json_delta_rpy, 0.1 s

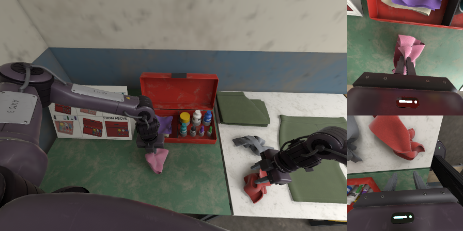R 407 -237 133, -7 24 -97, -96 -26 0, 44. L 397 206 93, 0 0 -100, 26 -97 0, 7. Base. Head 17 52. Camera 128 22 758, 59 18 -79, 30 -96 0

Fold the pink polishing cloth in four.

{"left": {"position": {"x": -0.5, "y": 1.4, "z": -2.1}, "grip": 0.04}}
